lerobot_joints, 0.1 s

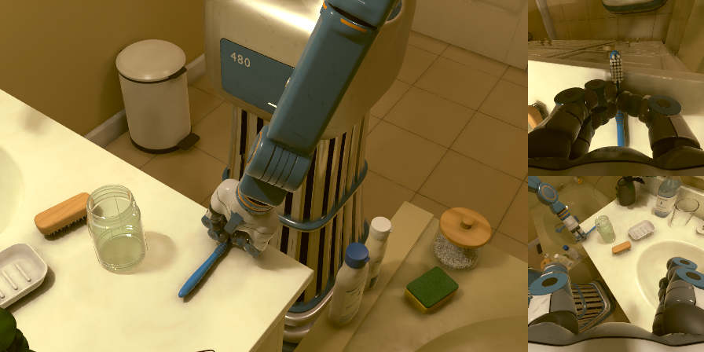R joints 36 31 7 97 42 57 -15, 506 -274 289, 35 74 -57, 77 -57 -27, 115, tips 0 -72 116, 15 70 117, -15 70 117. L joints 13 60 -3 99 10 21 -112, 470 163 21, 1 -36 -93, -4 93 -36, 0, tips 0 12 107, 15 -8 111, -15 -9 111. Torso joints 280. Camera 923 528 733, -58 -40 -71, -58 81 2
{"right_j1.pos": 35.8, "right_j2.pos": 30.6, "right_j3.pos": 6.9, "right_j4.pos": 97.3, "right_j5.pos": 41.7, "right_j6.pos": 56.8, "right_j7.pos": -14.7, "right_grip.pos": 100, "right_thumb_x.pos": 0.0, "right_thumb_y.pos": -71.6, "right_thumb_z.pos": 115.8, "right_index_x.pos": 15.3, "right_index_y.pos": 70.4, "right_index_z.pos": 117.4, "right_middle_x.pos": -15.3, "right_middle_y.pos": 70.4, "right_middle_z.pos": 117.4, "left_j1.pos": 13.3, "left_j2.pos": 59.9, "left_j3.pos": -2.7, "left_j4.pos": 98.6, "left_j5.pos": 9.9, "left_j6.pos": 21.3, "left_j7.pos": -111.7, "left_grip.pos": 0, "left_thumb_x.pos": 0.0, "left_thumb_y.pos": 11.8, "left_thumb_z.pos": 106.6, "left_index_x.pos": 15.1, "left_index_y.pos": -8.5, "left_index_z.pos": 111.4, "left_middle_x.pos": -15.1, "left_middle_y.pos": -8.7, "left_middle_z.pos": 111.3, "t1.pos": 280.0}

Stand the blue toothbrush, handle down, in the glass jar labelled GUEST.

{"right_j1.pos": 35.8, "right_j2.pos": 30.6, "right_j3.pos": 6.9, "right_j4.pos": 97.3, "right_j5.pos": 41.7, "right_j6.pos": 56.8, "right_j7.pos": -14.7, "right_grip.pos": 100, "right_thumb_x.pos": 0.0, "right_thumb_y.pos": -71.6, "right_thumb_z.pos": 115.8, "right_index_x.pos": 15.3, "right_index_y.pos": 70.4, "right_index_z.pos": 117.4, "right_middle_x.pos": -15.3, "right_middle_y.pos": 70.4, "right_middle_z.pos": 117.4, "left_j1.pos": 13.2, "left_j2.pos": 59.5, "left_j3.pos": -2.8, "left_j4.pos": 98.8, "left_j5.pos": 9.9, "left_j6.pos": 21.4, "left_j7.pos": -111.5, "left_grip.pos": 0, "left_thumb_x.pos": 0.0, "left_thumb_y.pos": 7.8, "left_thumb_z.pos": 103.6, "left_index_x.pos": 15.1, "left_index_y.pos": -5.6, "left_index_z.pos": 110.4, "left_middle_x.pos": -15.2, "left_middle_y.pos": -5.8, "left_middle_z.pos": 110.2, "t1.pos": 280.0}
